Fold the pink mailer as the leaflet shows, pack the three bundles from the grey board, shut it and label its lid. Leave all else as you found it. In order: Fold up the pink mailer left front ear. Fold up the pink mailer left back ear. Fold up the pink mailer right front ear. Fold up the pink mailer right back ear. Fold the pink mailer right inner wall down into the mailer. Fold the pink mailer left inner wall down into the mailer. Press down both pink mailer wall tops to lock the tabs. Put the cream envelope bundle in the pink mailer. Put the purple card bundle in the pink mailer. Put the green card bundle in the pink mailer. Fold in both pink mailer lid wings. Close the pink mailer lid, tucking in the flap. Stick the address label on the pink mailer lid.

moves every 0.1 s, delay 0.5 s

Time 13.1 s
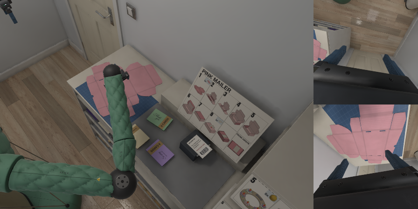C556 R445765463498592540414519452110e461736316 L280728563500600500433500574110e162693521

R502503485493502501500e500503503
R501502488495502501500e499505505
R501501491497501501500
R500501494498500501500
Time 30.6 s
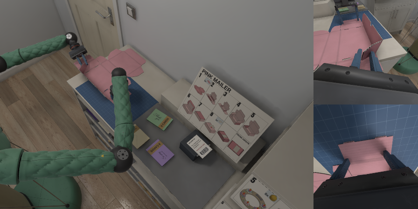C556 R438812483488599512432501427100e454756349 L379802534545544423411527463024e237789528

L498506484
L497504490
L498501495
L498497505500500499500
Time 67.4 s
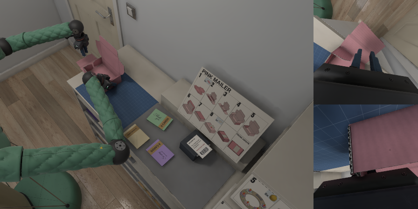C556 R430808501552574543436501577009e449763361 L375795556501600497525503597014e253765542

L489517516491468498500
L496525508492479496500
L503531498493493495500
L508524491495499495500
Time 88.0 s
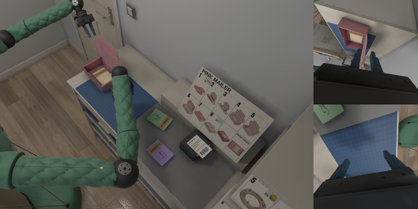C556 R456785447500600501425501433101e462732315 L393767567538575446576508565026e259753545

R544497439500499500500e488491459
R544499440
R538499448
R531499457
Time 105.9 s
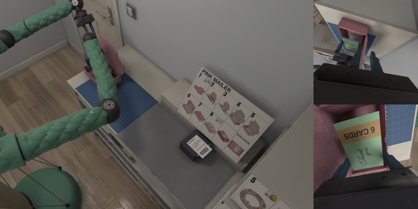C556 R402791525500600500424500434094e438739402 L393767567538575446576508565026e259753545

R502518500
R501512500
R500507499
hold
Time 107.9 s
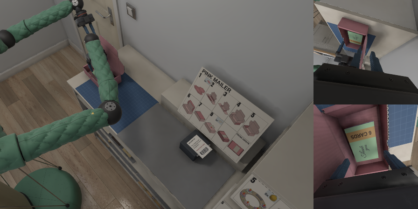C556 R407786520498600504424501435101e443737395 L393767567538575446576508565026e259753545

R543469466513500512500e513507446
R547466473514500514500
R548474489514500515500
R546491511513501518500
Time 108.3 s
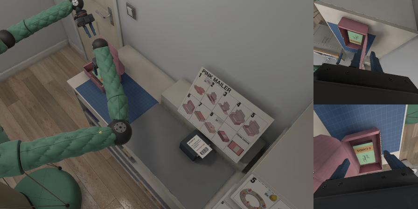C556 R421775499487598517424501435101e455739366 L393767567538575446576508565026e259753545

R538505524510501517500
R525512525506500512500
R512510517502500507500
R503503507
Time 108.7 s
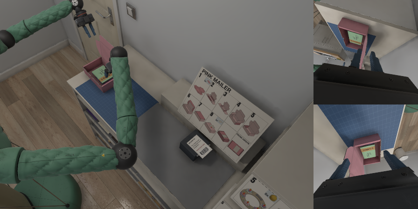C556 R441761488468587537424500435101e459742344 L393767567538575446576508565026e259753546

hold
hold
hold
hold
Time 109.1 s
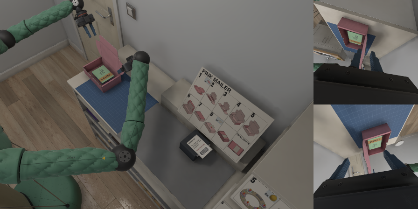C556 R454765498453576545424491435101e456750349 L393767568538575446576508565026e259753545

hold
R500501499
R500500499
Re498499507
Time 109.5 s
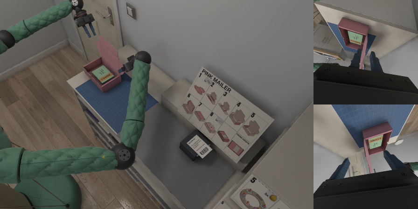C556 R454765498453576545424491435101e456750350 L393767567538575446576508565026e259753546

hold
hold
R497503502501500500460 L503504495500500500503
R493509506501499500460 L506509491500501500500
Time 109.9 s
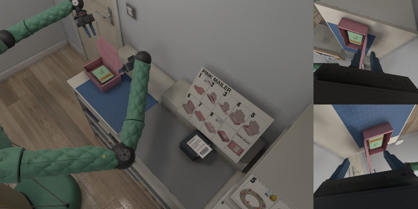C556 R454766498453576545424491435101e456750350 L393767567538575446576508565026e259753546

R489515510500499500460 L508514487500501501500
R487518512500499500460 L510517486500500501495
R485520512500499500460 L511519484
R485519510500500500467 L510517484
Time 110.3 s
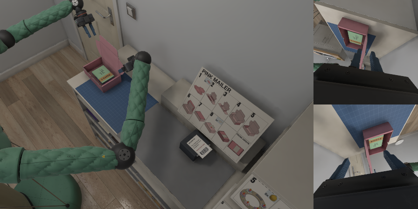C556 R454766498453576546424492435101e456749350 L393767567538575446576508565026e259753545

R489515508 L508514487
R493511505 L506509491
R496505502 L503503494500500500500
hold
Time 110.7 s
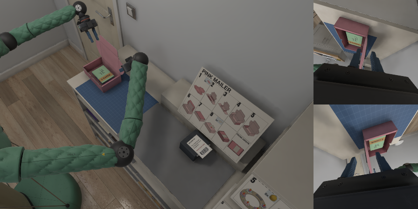C556 R448775505452575545425491434037e454754355 L398776561537575446576509564024e262757544

L500498499
hold
hold
hold
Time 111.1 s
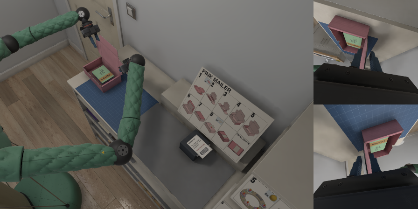C556 R445781508452575545425491434024e452757358 L401781557537575445576509564024e263760542

R500498498 L500498498
R500497497 L501498498
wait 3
R499498499500500500476 L500498498500500500476
hold
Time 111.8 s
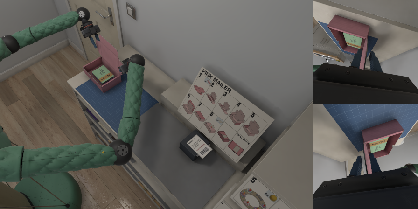C556 R445780507452575545425492434024e452757357 L401781557537575445576509564024e263760542

R500499498
hold
hold
hold
R499498497500506500500e500500500 L498497497500494500500
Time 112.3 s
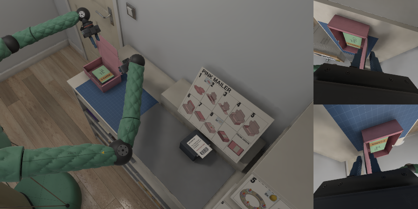C556 R445780507452575545425491434024e452757357 L401781557537575445576509564024e264760542

R496498495499518499500 L496497494501482501500e483503501
R493497494499529498500 L494497491502471501500e469504501
R490497494499535497500 L493497489503465501500e466503500
R488498495499536497500e496515492 L494498489503464501500
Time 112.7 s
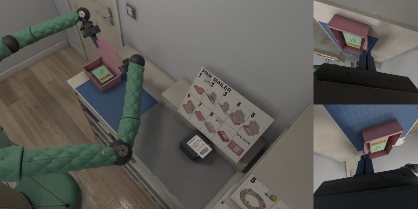C556 R445780507452575545425492434002e452757357 L401781557537575445576509564002e264760542

R488498497499536497500e485537505 L496499489503464501500
R489500498499536497500e484534513 L497500488503464501500
R489500499500537497500 L498500487504464500500
R488500499502536496500 L499500486504466498500
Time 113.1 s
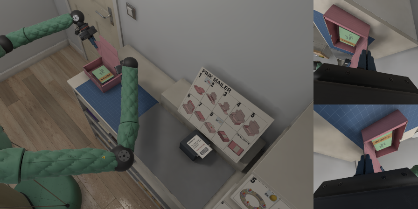C556 R443780506470577556408493461002e454756350 L399781555551577461552508585002e253761543

R487500499503536495500 L499501485504465496500
R486501499506535494500 L499502484505465494500
R488502500508530493500 L499503486505470492500
R489504499511525491500e483519523 L499505488507476489500
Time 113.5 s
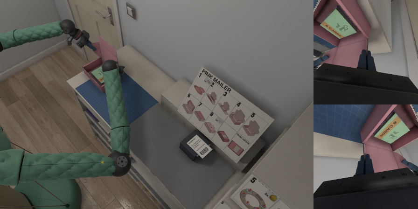C556 R437779504513578561403498523002e450766349 L398780550563578503491503600002e239760543

R489506497514518488500 L497507488510482485500
R489508495516511485500 L494509488512489482500
R490509493516505484500 L492510489514495482500
R491510492515500483500e495515485 L492510491515500483500
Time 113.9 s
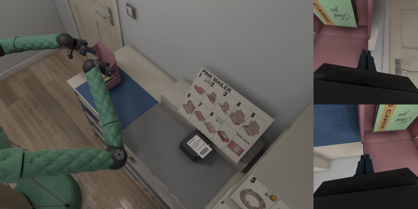C556 R432780504550571551427502569002e443775361 L397781544558570541443500582002e243769540

R493510492514498483500e498511484 L494511493515502484500
R495509494512498485500e496510488 L495510495514502486500
R497507496508499489500e496509493 L497508496509501491500
R498504498505500494500e496506499 L498504497505500495500
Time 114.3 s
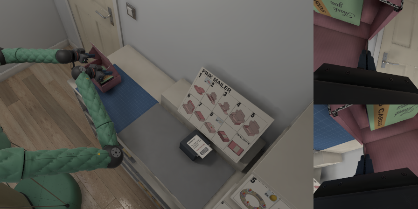C556 R427783502572546552442497582002e438783361 L395784540563546562428504570002e239782533

hold
hold
hold
R499499499500500500540
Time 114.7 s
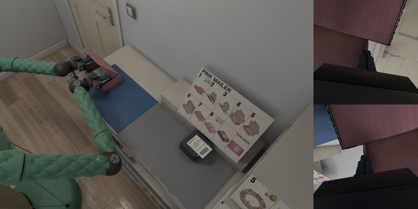C556 R425787500577522560440496580002e438786355 L393788538571522567431505572002e231789528

R499499499500500500540
R499499499500500500540 L500499498500500500500
R499498499500500500540
R500498498500500500523
hold
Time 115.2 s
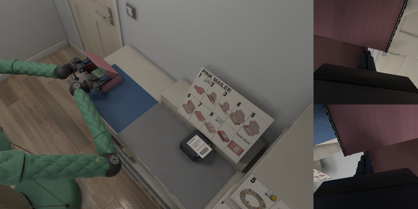C556 R425788500578517560440496580002e437788354 L392789538572517568431505572002e229791526

hold
R500498499
R496497496
R484495487
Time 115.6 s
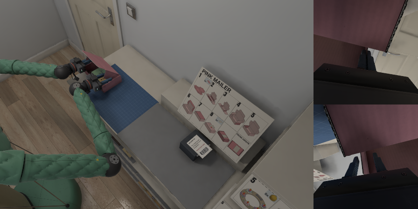C556 R424788500578518560440496580043e437788354 L392789538572517568431505572002e229791526

R472491478499499500500e499503496
R462485471495496499500e503497495
R460480472488491499500e509489495
R469475481480485499500e518473498
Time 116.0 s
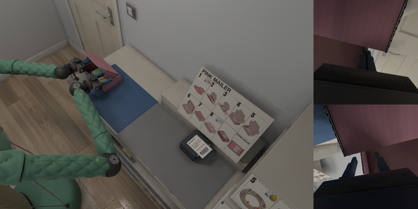C556 R424788500578518560440496580053e437788354 L392789538572517568431505572002e229791526

R481472492475481498500e525459502
R485470497473479498500e526452506
R486471500473478499500e523450510
R487469503473478499500e521446515
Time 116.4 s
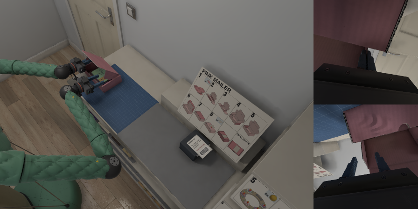C556 R408782489574523564434504575053e438787351 L392789538572517568431505572002e229791526

R489468506472478499500
R491466510472479499500
R492466513473479499500
R494467515473479498500
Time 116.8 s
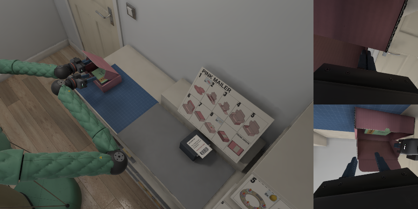C556 R401771488554548570416530545053e449767354 L392789538572517568431505572002e229791525

R499469518473479498500
R505476524473478499500
R511487531473478499500
R517499539473479499500
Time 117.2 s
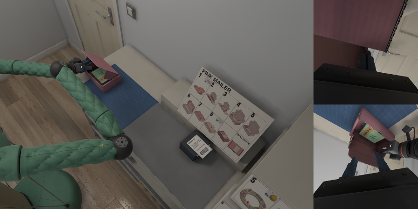C556 R397757493534574558409541501053e454744365 L392789538572517568431505572002e229791526

R519507540477483499500
R514518527488491499500
R507524509
R498523496
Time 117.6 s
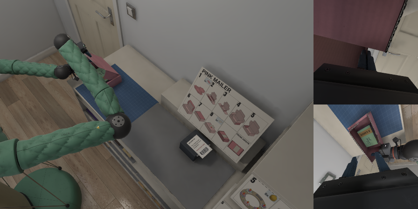C556 R398748504521593532417534455053e451725381 L392789538572517568431505572002e229791526

R491521490
R490523491
R494526495e498515500
R499527500e498514500
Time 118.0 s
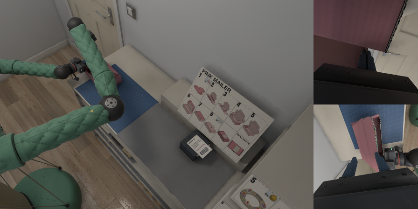C556 R404756517517598514426522436053e445723394 L392789538572517568431505572002e230791525

R504525503
R508521505
R509517506
R509513507
